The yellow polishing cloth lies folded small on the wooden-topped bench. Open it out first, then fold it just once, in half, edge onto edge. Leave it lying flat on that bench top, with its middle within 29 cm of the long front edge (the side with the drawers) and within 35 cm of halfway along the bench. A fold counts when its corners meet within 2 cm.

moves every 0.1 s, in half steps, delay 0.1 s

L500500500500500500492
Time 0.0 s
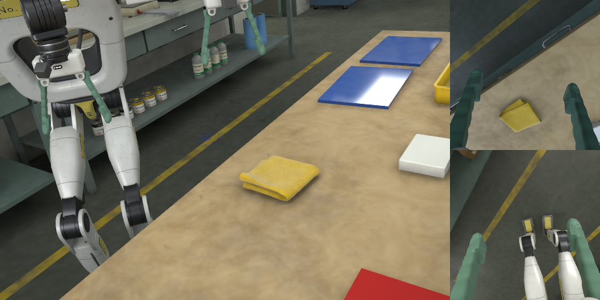C528 R402603486500600500402500482124e335508468 L496584516500600500598500518124e521480580

L499506490499504498500
L499518475499512496479
L500530456498522494500
L499540440498530492479
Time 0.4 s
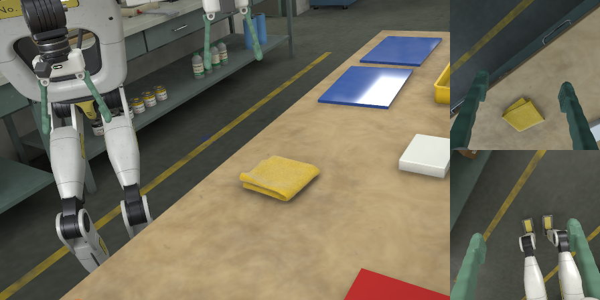C528 R402603486500600500402500482124e335508468 L495586512502600500599498512103e520480577

L499546432498534492500
L498548428498534492478
L498548428497534490500
L498548428495534491479e489524420
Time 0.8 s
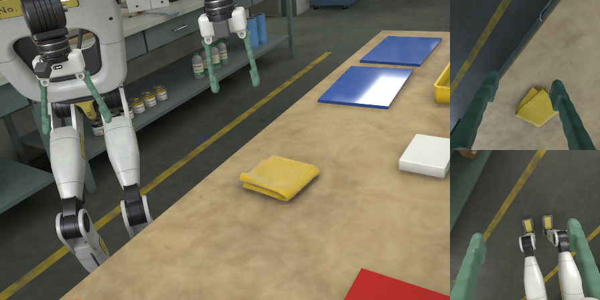C528 R403603486500600500402500482124e335508468 L495598495509600498598491483073e515478552

L498548428495536491500e496536428
L498550430495536491479e499544434
L498548430495534491500e503554439
L499544432495534491487e500554444
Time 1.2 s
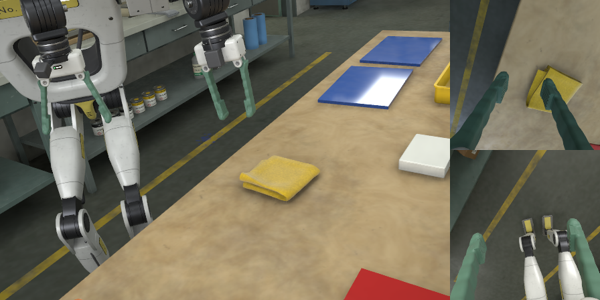C528 R402603486500600500402500482124e335508468 L494608481514599493591485461046e514485539

L500538442496528493500e500544456
L500528456496520495500e502538470
L499516475497512497500e504526484
L500506492498506499500e506512498
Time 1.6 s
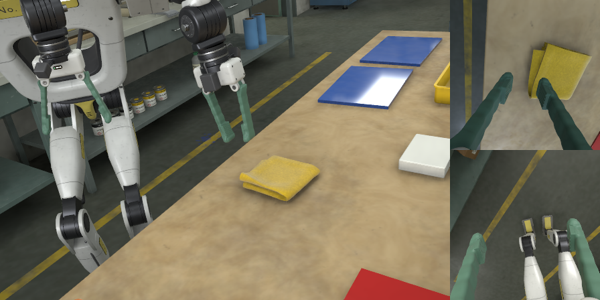C528 R402603486500600500402500482124e335508468 L494616469517598489581480444038e513496528

hold
hold
L501502498
L508514493
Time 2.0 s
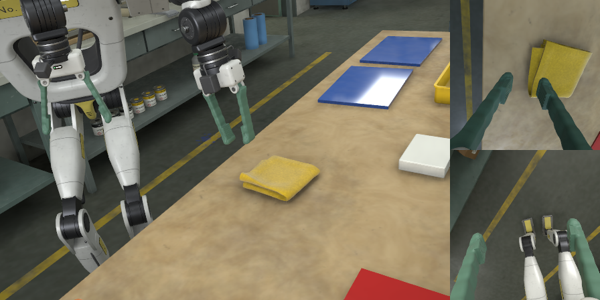C528 R402603486500600500402500482124e335508468 L494616469517598488580479444038e514497528

L517528487
L525542478
L530552475
L525548478e508544485
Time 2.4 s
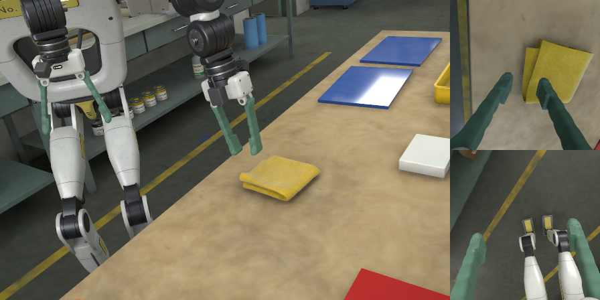C528 R402603486500600500402500482124e335508468 L498623466517598488580480444038e514500526

L516538485498500499500e513542494
L510530493e509534495
L504524499500500500489
L502514499
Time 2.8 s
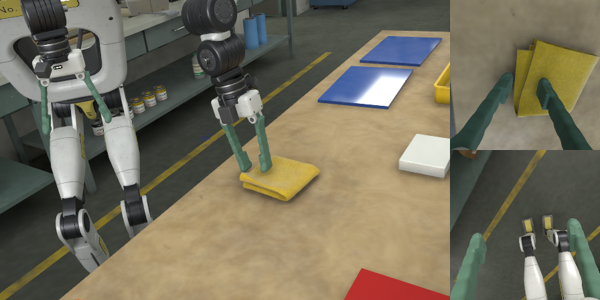C528 R403603486500600500402500482124e335508468 L502632463517598488580479444038e516510523

L501504498498500501489
L499496498
L500494500500500500490
L502496499500500500490
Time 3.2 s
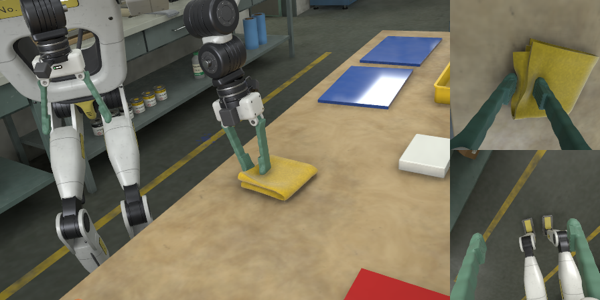C528 R403603486500600500402500482124e335508468 L502632463517598488580479444019e516510523

L501498498500500500490
L501500498500500500492
L501500498500500500492
L502500499500500500495
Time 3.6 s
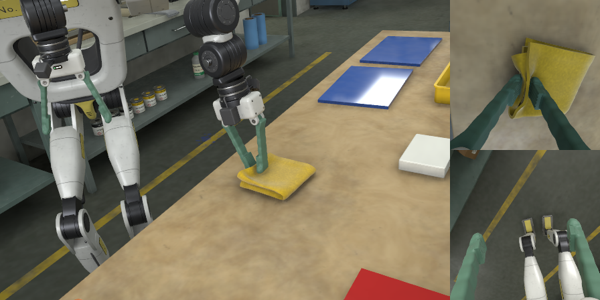C528 R402603486500600500402500482124e335508468 L502631462517598488580479444008e516510523

L502498501
L505490509
L509484522
L517488543
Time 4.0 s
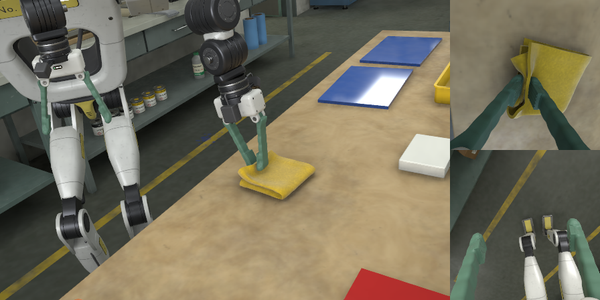C528 R402603486500600500402500482124e335508468 L503629464517598488580479444006e517508526

L523492558
L521496556
L515498545
L509500524
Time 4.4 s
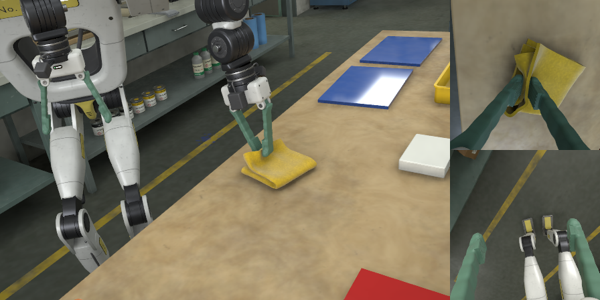C528 R403603486500600500402500482124e335508468 L508628476517598487580479444006e524508537

hold
L500500500
hold
hold
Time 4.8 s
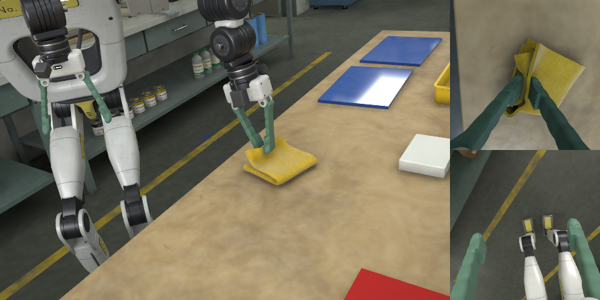C528 R403603486500600500402500482124e335508468 L508628477517598488580479444006e524508537

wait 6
L500500500
hold
L505488494499502498500
L513468488499504498500
L523452479499508498500
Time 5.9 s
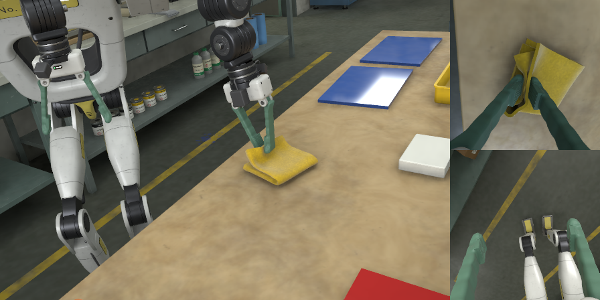C528 R403603486500600500402500482124e335508468 L509626476518598487579478443006e524506538

L531442472499512496500
L541448461497512497500
L549464452497510497500
L557482446499510496500
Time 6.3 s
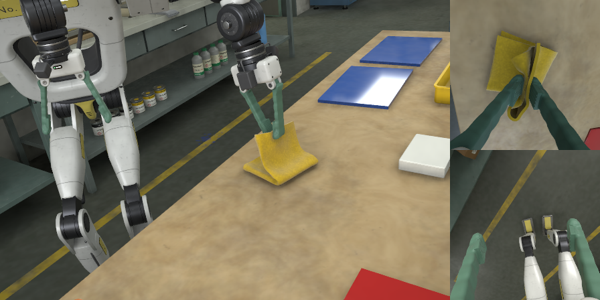C528 R402603486500600500402500482124e335508468 L517615469518597484574476437006e523502540

L558492443497510497500
L558502443497510497500
L557514446497510497500
L553530447497510497500
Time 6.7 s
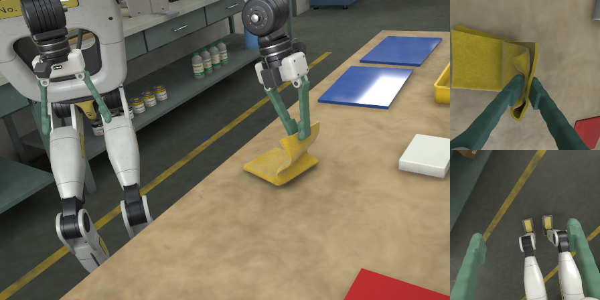C528 R402603486500600500402500482124e335508468 L530614456518597482569475432006e520504534

L549542452494512495500
L541548461494510495500
L529548473497508497500
L518546484
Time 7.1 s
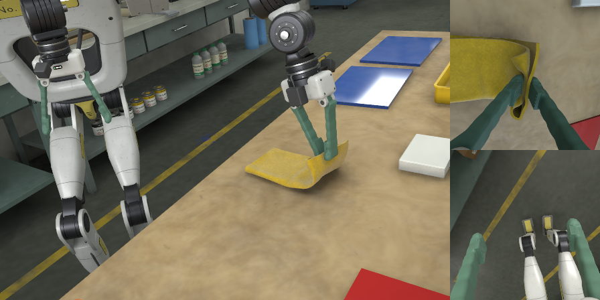C528 R403603486500600500402500482124e335508468 L539623447519596479563472427006e518511526

L512540490498502499500
L505526494
L501512498
hold
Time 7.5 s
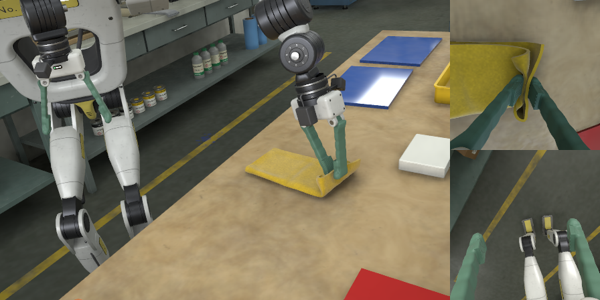C528 R403603486500600500402500482124e335508468 L542630445519596478561471427006e518515524

hold
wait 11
L500500500500500500534
hold
L500498500
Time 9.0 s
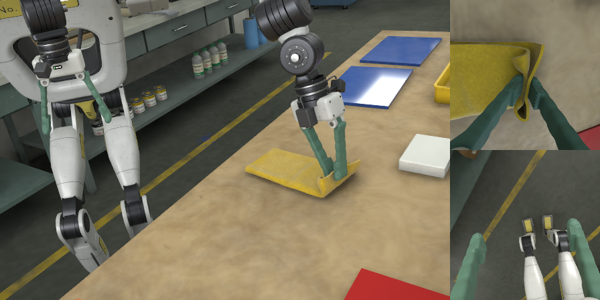C528 R402603486500600500402500482124e335508468 L542631445519596478561471427006e518515524

hold
hold
hold
hold
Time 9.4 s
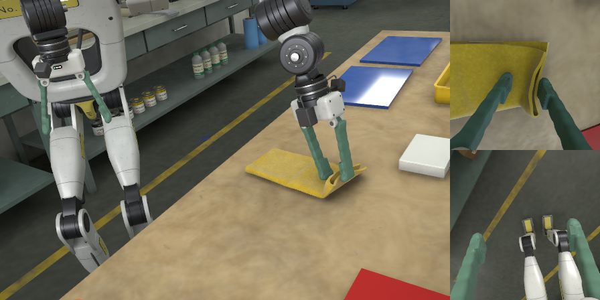C528 R402603486500600500402500482124e335508468 L542630445519596478561471427040e518515524

hold
L499494502
L497476503
L494460508500504500500
L487460520502518499500e513474532
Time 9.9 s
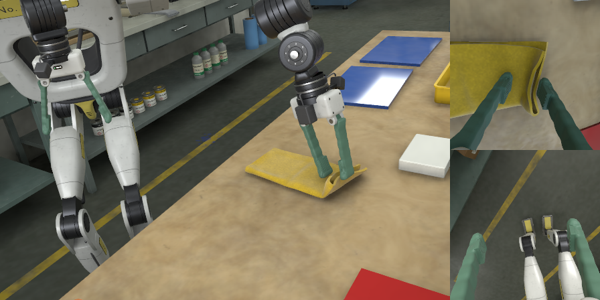C528 R403603486500600500402500482124e335508468 L541627445519596478561471426040e519512527

L481468535506532500497e518476541
L477480542508546500500
L472492548510554499500
L472498552511556501500
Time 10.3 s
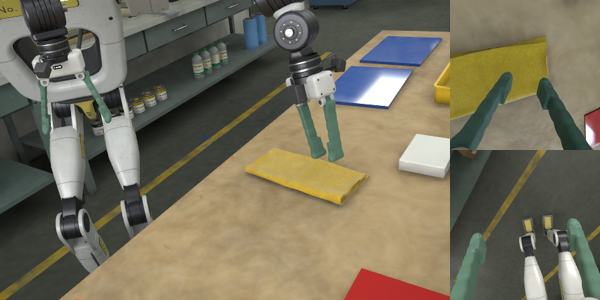C528 R402603486500600500402500482124e335508468 L537621453514596477538474411040e523506536

L473496552511558501500
L473496552511558501500
L473498552512558499495
L472498552512558499500
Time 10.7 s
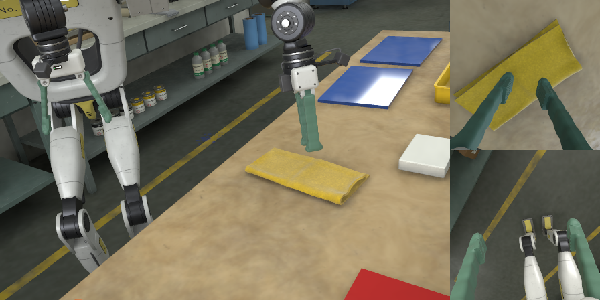C528 R403603486500600500402500482124e335508468 L531620465504598481495481402035e525503543

L472496552510556499500
L473496552511556501500
L473498552513558500497
L473498552512556499500
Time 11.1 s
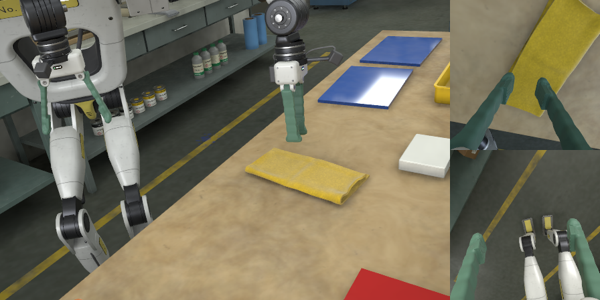C528 R402603486500600500402500482124e335508468 L525619476498599488453489412032e525498548

L476498547510550499500
L482496537508540500500
L487498527506528500500
L494500514502516501500
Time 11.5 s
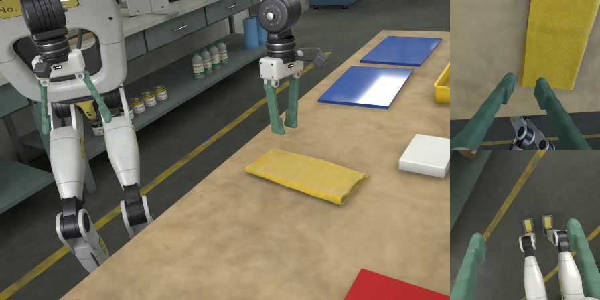C528 R402603486500600500402500482124e335508468 L520619486496600495426494433031e524495549

hold
hold
hold
hold
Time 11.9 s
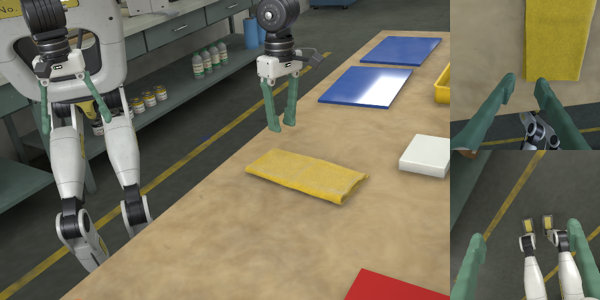C528 R402603486500600500402500482124e335508468 L519619487496600496423494437031e524495549

L492518494502490499500
L483536491502482499500
L478548488502478499500
L478552488500478500500
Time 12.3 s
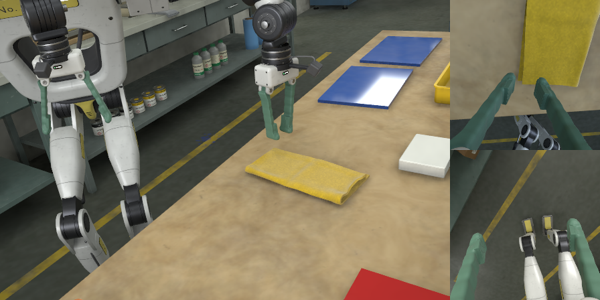C528 R402603486500600500402500482124e335508468 L516626485496600497430496428031e523498544

L485544492498486499500
L495532497498494501469
L498518501500498500500
L499506498
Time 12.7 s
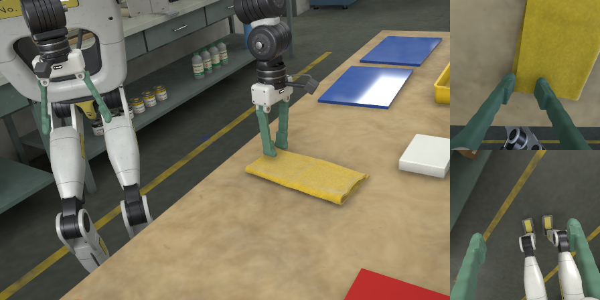C528 R402603486500600500402500482124e335508468 L514633484497600497436496424028e523502540

hold
L498498499
L498500499
L499500498
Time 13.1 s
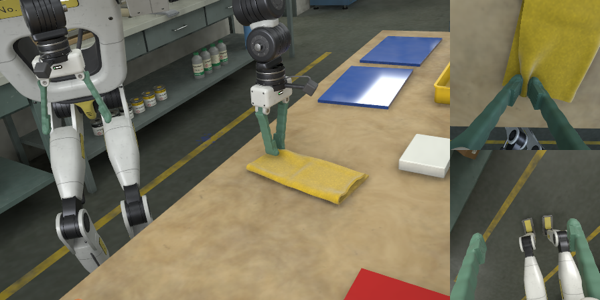C528 R402603486500600500402500482124e335508468 L514633483497600497436496424007e523502539

L499494498
L498486499
L498482499
L497482497
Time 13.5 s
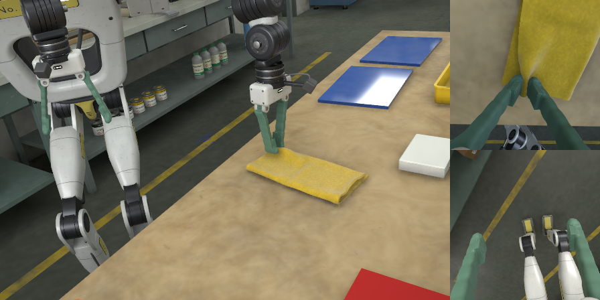C528 R402603486500600500402500482124e335508468 L513631483497600497436496424007e523502540

L497488497
hold
hold
hold
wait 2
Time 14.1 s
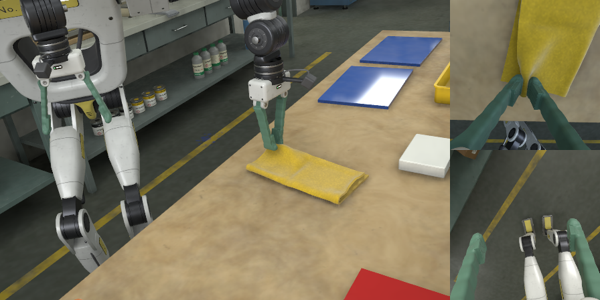C528 R402603486500600500402500482124e335508468 L513629483497600497436496424007e522500540

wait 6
L493480492499500502500
L484460480495500504500
L471448467495500504500
L460448457495502506500
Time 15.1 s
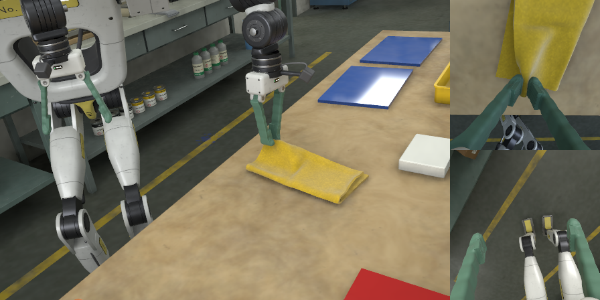C528 R403603486500600500402500482124e335508468 L509622478495600494436492424007e521497541

L453462445495502506500
L448478438493500506500
L446496437493500506500
L446512437493500506500
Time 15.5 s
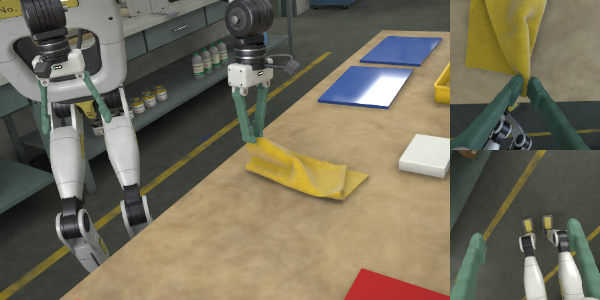C528 R402603486500600500402500482124e335508468 L500616467491599490436487425007e518494537

L447526439495500504500e483530451
L450534442493500504500e494548458
L461542453493500504500e499548467
L473548466493500504500e496538472
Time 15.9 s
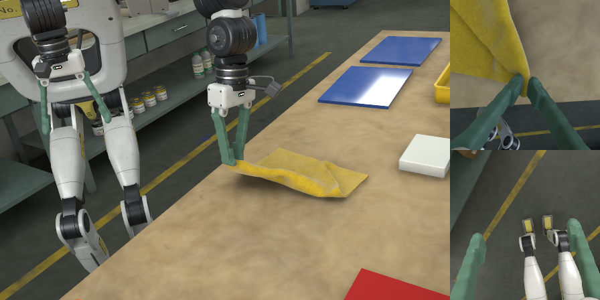C528 R402603486500600500402500482124e335508468 L488624453488598486436482425007e513503524

L483544478495500504500e496530478
L491536490e502534487
L497522497
L500508500
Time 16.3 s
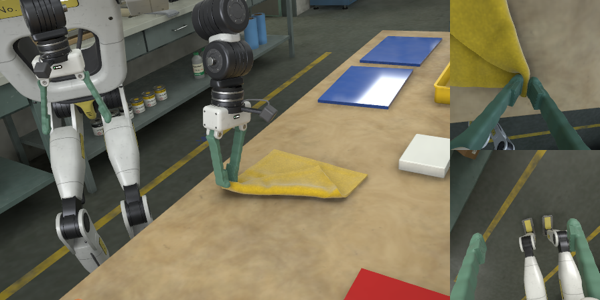C528 R402603486500600500402500482124e335508468 L485632450486598484436479426007e513510520

hold
hold
hold
hold
hold
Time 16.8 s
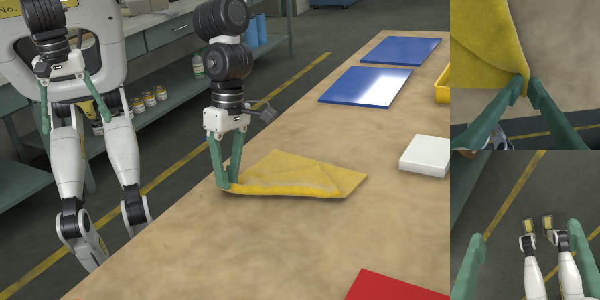C528 R403603486500600500402500482124e335508468 L485632450486598484436479426007e513509520

hold
L500500500500500500523
hold
L500500500
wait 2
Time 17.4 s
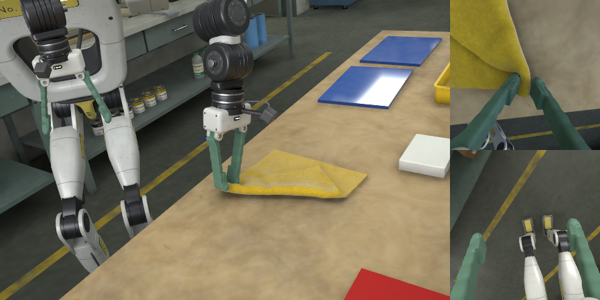C528 R402603486500600500402500482124e335508468 L485632450486598484436479426030e513509520

hold
L500498500
hold
L500492500
L502474501
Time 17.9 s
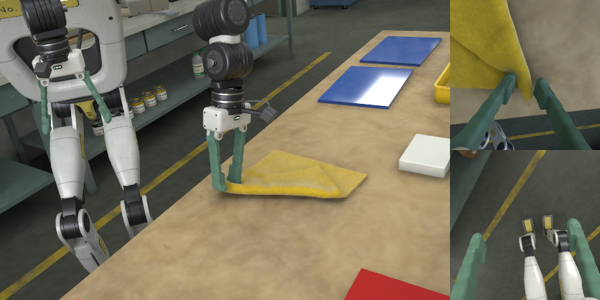C528 R402603486500600500402500482124e335508468 L485631450486598484436479426030e513509520

L507460504500498500500
L523458508502494499500
L543462512504488499500
L567472514506480498500
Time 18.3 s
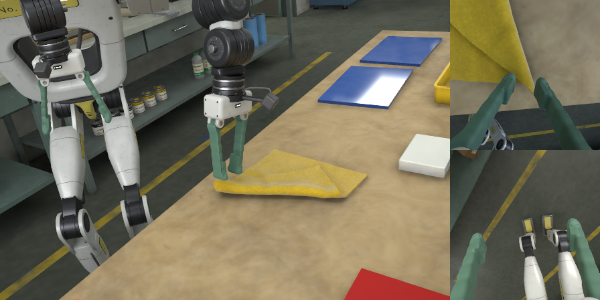C528 R402603486500600500402500482124e335508468 L489623451487598484439480424030e515504525

L584482515507474496500
L591486517509472495500
L591486519509472495500
L593488519509472495500
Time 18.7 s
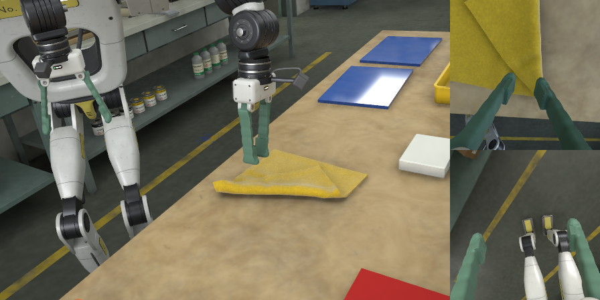C528 R402603486500600500402500482124e335508468 L507619455492599488455485412030e518503530

L592488517509472495500
L589490518509472495500e505508503
L577490515507474496500
L560494512505480496500
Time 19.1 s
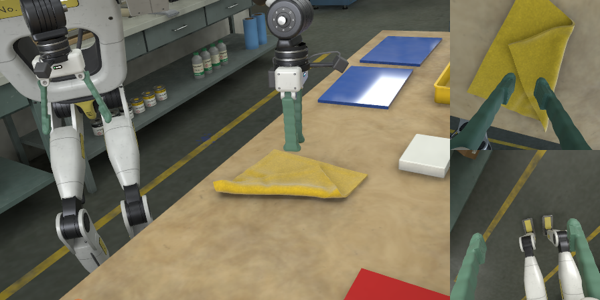C528 R402603486500600500402500482124e335508468 L527616459497600493474492404030e519504531

L540494507503488497500
L520498505
L504500501
hold
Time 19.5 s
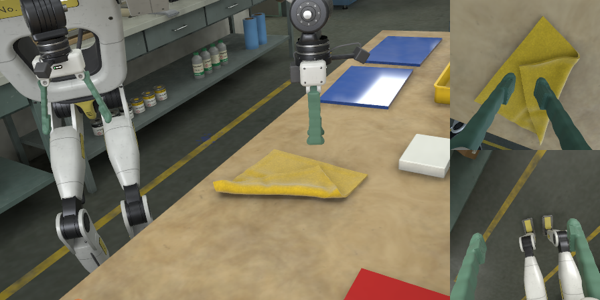C528 R402603486500600500402500482124e335508468 L534615461498600495482494402030e519504531

hold
L499516498
L499534496502500499500
L498550492
